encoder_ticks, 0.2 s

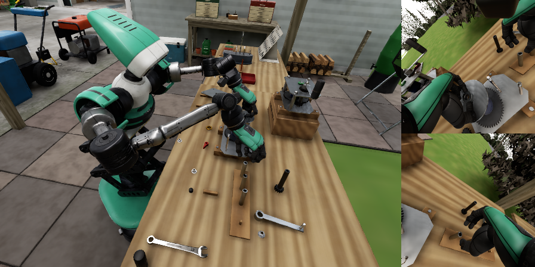R joints 121 42 -83 89 -108 81 -133, 663 -159 965, 0 1 -100, 100 0 0, 32, tips 15 23 124, 23 70 125, 6 70 125, -10 40 66, -22 39 60. L joints 117 28 -72 95 66 -96 62, 601 42 989, 0 0 -100, -100 0 0, 13, tips 17 -28 106, 18 -66 108, 6 -45 63, -10 -42 56, -22 -41 51. Torso joints 111. Base. Camera 662 -687 1447, -24 74 -62, 93 35 5
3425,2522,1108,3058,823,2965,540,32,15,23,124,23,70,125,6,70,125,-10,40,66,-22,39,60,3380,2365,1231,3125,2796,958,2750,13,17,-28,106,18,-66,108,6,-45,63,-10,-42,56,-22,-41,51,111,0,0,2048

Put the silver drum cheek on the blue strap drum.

3425,2522,1108,3059,823,2965,541,32,15,23,124,23,70,126,6,71,125,-10,40,66,-20,39,59,3373,2367,1230,3131,2791,962,2754,0,17,-32,105,18,-60,106,6,-45,62,-10,-42,56,-21,-41,52,111,0,0,2048
